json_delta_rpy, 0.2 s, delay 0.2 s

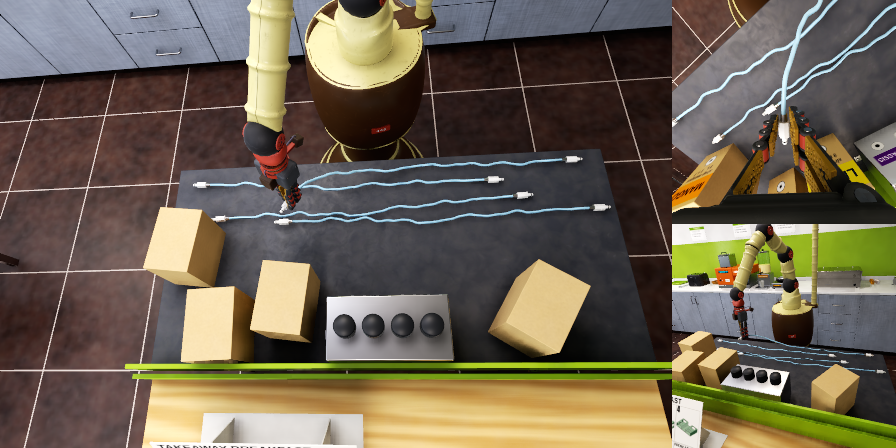R 434 -311 164, 3 -3 -100, 71 70 0, 17. Base. Camera 940 -187 1148, -38 -2 -93, 22 97 -11

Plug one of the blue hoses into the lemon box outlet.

{"arm": {"position": {"x": 31.1, "y": -5.0, "z": -34.0}, "rotation": {"roll": -0.1, "pitch": -0.1, "yaw": 8.2}, "grip": 0.00}}
